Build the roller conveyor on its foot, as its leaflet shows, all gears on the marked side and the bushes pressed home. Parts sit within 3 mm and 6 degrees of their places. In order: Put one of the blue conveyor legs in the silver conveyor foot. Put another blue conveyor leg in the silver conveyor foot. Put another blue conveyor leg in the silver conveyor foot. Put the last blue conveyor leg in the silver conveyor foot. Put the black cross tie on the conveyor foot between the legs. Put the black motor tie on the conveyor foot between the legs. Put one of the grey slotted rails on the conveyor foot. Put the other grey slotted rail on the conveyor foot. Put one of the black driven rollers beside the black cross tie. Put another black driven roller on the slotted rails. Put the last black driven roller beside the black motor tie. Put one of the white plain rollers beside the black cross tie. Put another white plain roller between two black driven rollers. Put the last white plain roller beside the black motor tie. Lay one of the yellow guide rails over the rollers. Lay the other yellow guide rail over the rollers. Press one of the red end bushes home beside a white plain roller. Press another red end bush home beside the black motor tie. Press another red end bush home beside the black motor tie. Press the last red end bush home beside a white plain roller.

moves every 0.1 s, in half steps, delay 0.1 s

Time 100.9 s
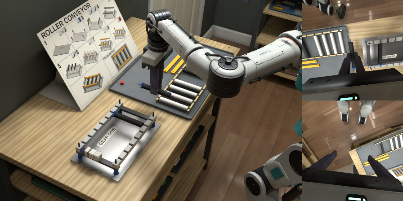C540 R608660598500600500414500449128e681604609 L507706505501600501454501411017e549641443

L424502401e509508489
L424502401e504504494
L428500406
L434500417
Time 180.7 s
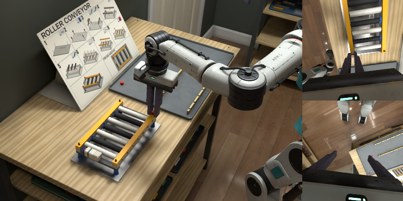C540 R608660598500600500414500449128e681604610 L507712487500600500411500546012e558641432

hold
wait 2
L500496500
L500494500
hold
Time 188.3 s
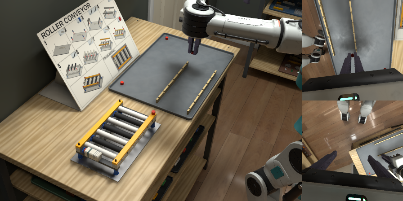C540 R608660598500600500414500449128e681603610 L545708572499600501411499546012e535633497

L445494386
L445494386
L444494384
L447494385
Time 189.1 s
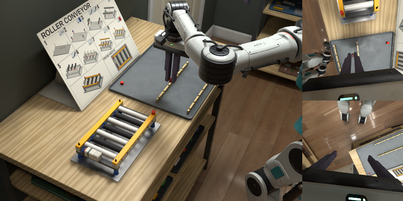C540 R608660598500600500414500449128e681603610 L521705521500600501411500546012e545637449

L445496386e545516440
L445496386e539512453
L445498386e535506461
L445500386e532508468
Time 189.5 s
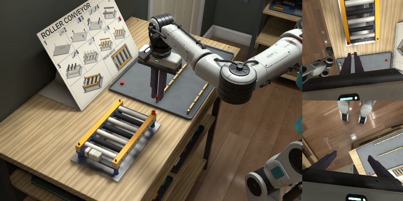C540 R608660598500600500414500449128e681603610 L509704495500600501411500546012e555640435

L445498386
L444500384
L444502384
L445502386
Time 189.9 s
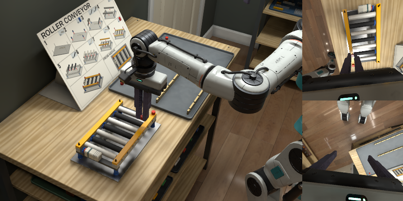C540 R608660598500600500414500449128e681603610 L495704466501600501411500546012e561641429

L447500391
L448500397e484504516
L457500417e480500517
L471500444e484498516
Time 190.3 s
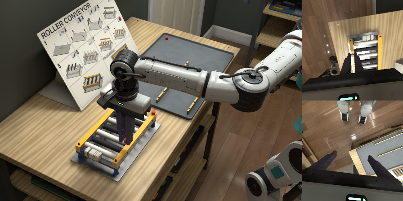C540 R608660598500600500414500449128e681603610 L486704445501600501411500546012e559641431

L483500470e489498510
hold
L497500499
hold
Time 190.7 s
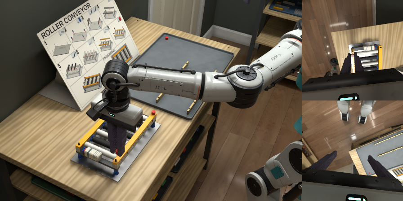C540 R608660598500600500414500449128e681603610 L482705437500600500411500546012e557640433

hold
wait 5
L499500503
hold
hold
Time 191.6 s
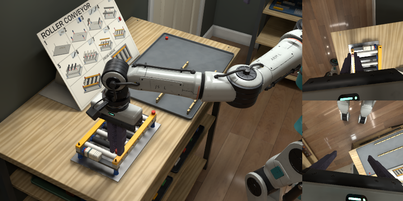C540 R608660598500600500414500449128e681603610 L481704437500600500411500546012e556640434

hold
L496508495
L494514489
L495518491
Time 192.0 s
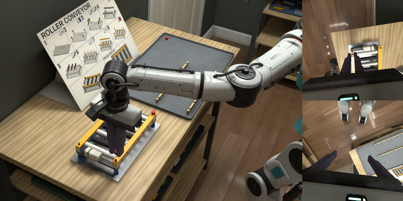C540 R608660598500600500414500449128e681603610 L481706436500600500411500546012e556640434

L496518495
L497518499
L498518501
L500518500
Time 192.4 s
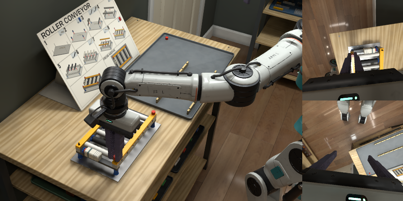C540 R608660598500600500414500449128e681603610 L480709435500600500411500546012e555640435

L500524500
L500534500
L499538498
L495526497
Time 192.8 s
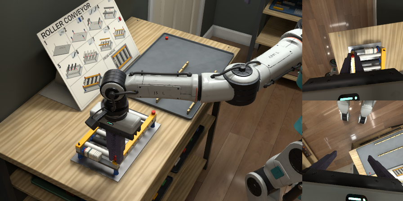C540 R608660598500600500414500449128e681603610 L481712436501600500411501546013e555640435

hold
hold
L495520497
L495510497
L495502497
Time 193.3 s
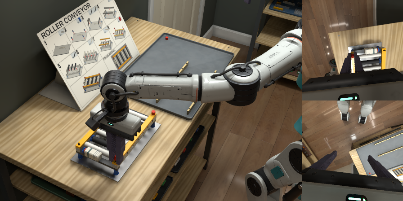C540 R608660598500600500414500449128e681603610 L481712436500600500411500546012e555640435

L495500497
hold
hold
hold
L495496497
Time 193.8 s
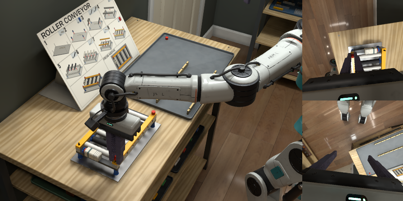C540 R608660598500600500414500449128e681603610 L481712436501600500411501546012e555640435

L495494497
hold
hold
hold
L497494497
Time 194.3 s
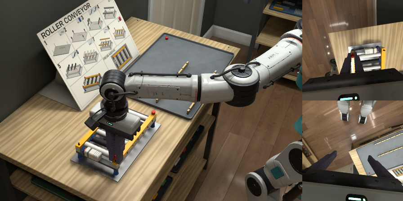C540 R608660598500600500414500449128e681603609 L481711436501600500411500546012e555640435

L497490497
L499498498
L500510500
L500514500
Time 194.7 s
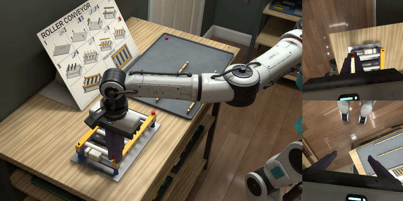C540 R608660598500600500414500449128e681603609 L480710435500600500411500546012e555640435

L499514498
hold
hold
L497504499
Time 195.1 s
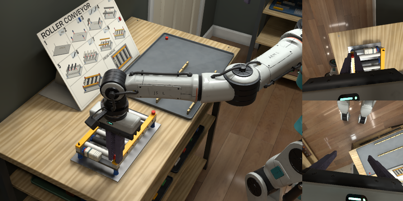C540 R608660598500600500414500449128e681603610 L480711436500600500411500546012e555640435

hold
hold
hold
L500500500500500500500
hold
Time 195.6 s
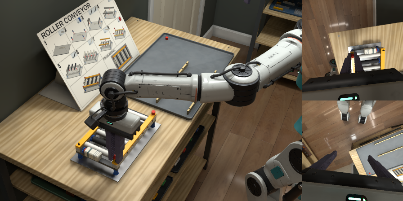C540 R608660598500600500414500449128e681603610 L480711436500600500411500546012e555640435

hold
hold
L500502500500500500510
L500502500500500500507
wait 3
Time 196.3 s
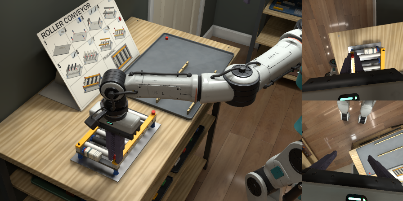C540 R608660598500600500414500449128e681603610 L480711436500600500411500546012e555640435

hold
L500496500
L497484499
L499478498
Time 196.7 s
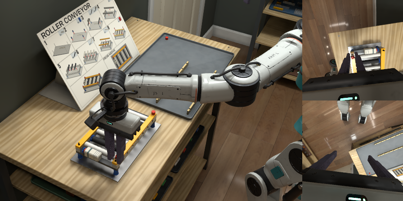C540 R608660598500600500414500449128e681603610 L480711436500600500411500546019e555640435

L500484500
hold
hold
L500502500500500500481
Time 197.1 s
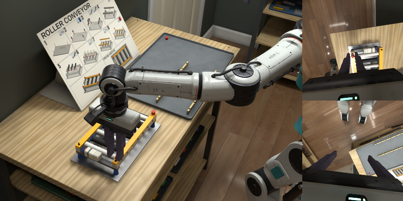C540 R608660598500600500414500449128e681603610 L480708435500600500411500546019e555639435

hold
hold
hold
hold
L500502500
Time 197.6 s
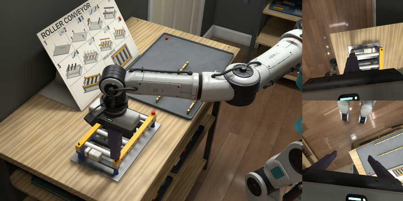C540 R608660598500600500414500449128e681603610 L480708435500600500411500546000e555640435

L500508500
L498514501
L498518501
L500522500
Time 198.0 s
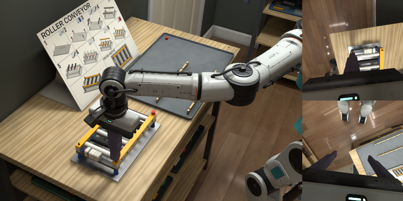C540 R608660598500600500414500449128e681603610 L480709435500600500411500546000e555640435

L500528500
L497530499
hold
hold
